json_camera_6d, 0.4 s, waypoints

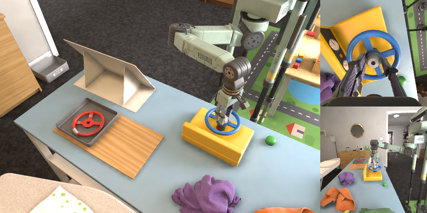R 265 38 991, 2 68 74, 81 -44 38, 41. Base. Camera 890, -2 -67 -74
{"arm": {"position": [0.265, 0.038, 0.991], "rotation": [-0.580, -0.592, 0.560, 0.814, -0.440, 0.378], "gripper": 0.041}, "base": [0.000, 0.000, 0.000]}

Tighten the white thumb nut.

{"arm": {"position": [0.264, 0.038, 0.991], "rotation": [-1.000, 0.027, 0.007, -0.015, -0.737, 0.676], "gripper": 0.041}, "base": [0.000, 0.000, 0.000]}
